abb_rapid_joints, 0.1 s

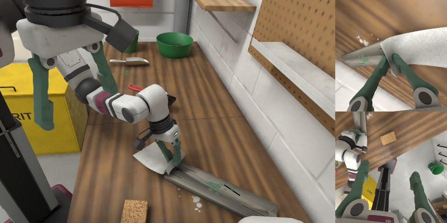R joints 107 2 15 -157 115 -154, 526 41 390, 0 0 -100, 0 -100 0, 100. L joints 29 9 82 5 -88 -84, 558 279 56, 38 4 -92, -92 2 -38, 6. Torso joints 884. Camera 788 -106 594, -45 65 -62, 80 60 5
T_ROB_R: MoveAbsJ [106.9,1.5,15.2,-156.7,114.9,-153.7], vmax, fine, tool0;
T_ROB_R: g_MoveTo 100.0;
T_ROB_L: MoveAbsJ [29.5,8.6,82.3,4.8,-88.5,-83.8], vmax, fine, tool0;
T_ROB_L: g_MoveTo 6.0;
Set_torso [883.6];

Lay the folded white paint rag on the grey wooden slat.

T_ROB_R: MoveAbsJ [106.8,1.5,15.3,-156.7,114.9,-153.7], vmax, fine, tool0;
T_ROB_L: MoveAbsJ [31.5,8.6,75.4,2.6,-77.0,-77.7], vmax, fine, tool0;
T_ROB_L: g_MoveTo 5.5;
